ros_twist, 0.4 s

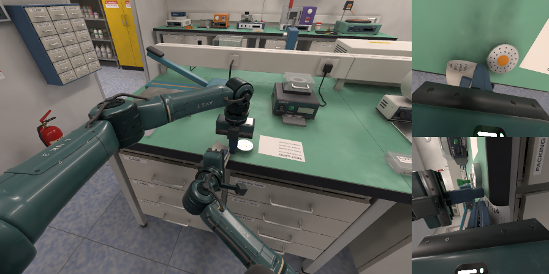R 538 75 867, 97 -12 -21, -22 -12 -97, 2. L 569 50 863, 0 -2 -100, 0 -100 2, 0. Head 15 38. Camera 112 22 1268, 76 20 -62, 26 -97 0

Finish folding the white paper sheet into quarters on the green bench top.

right_twist: {linear: {x: 0.000, y: 0.012, z: -0.008}, angular: {x: 0.02, y: 0.16, z: 0.01}}
right_gripper: {position: 0.001}
left_twist: {linear: {x: 0.000, y: 0.000, z: 0.000}, angular: {x: 0.00, y: 0.00, z: 0.00}}
left_gripper: {position: 0.000}
head: {pan: 0.00, tilt: 0.00}
